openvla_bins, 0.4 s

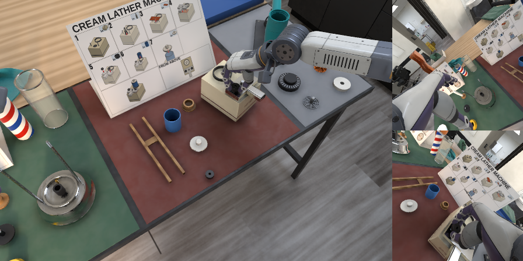R 116 -128 864, -2 53 85, -87 -42 24, 16, tips 15 32 124, 24 61 125, 7 64 125, -10 43 56, -22 41 51. L -310 39 433, 0 54 84, 54 71 -46, 96, tips 15 12 123, 21 -106 124, 4 -106 125, -13 -107 122, -28 -104 102. Camera 794, 0 -54 -84

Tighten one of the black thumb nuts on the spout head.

127 129 129 128 158 175 2 128 128 128 128 128 128 128 128 128 128 128 128 128 128 128 128 128 128 128 128 128 255 128 128 128 128 128 128 128 128 128 128 128 128 128 128 128
